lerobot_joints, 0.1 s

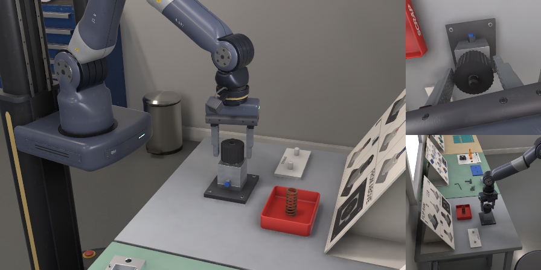R joints 5 39 82 0 59 -115, 537 -41 944, 0 0 -100, -94 -35 0, 62. Torso joints 511. Base. Camera 1002 -923 1423, -48 78 -40, 86 52 -2
{"j1.pos": 5.0, "j2.pos": 39.0, "j3.pos": 82.3, "j4.pos": 0.1, "j5.pos": 58.5, "j6.pos": -115.4, "grip.pos": 56, "t1.pos": 511.1, "forward.pos": 0.0, "left.pos": 0.0, "turn_left.pos": 0.0}

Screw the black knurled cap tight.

{"j1.pos": 4.9, "j2.pos": 39.0, "j3.pos": 82.3, "j4.pos": 0.1, "j5.pos": 58.5, "j6.pos": -115.7, "grip.pos": 56, "t1.pos": 511.1, "forward.pos": 0.2, "left.pos": -0.1, "turn_left.pos": 0.0}
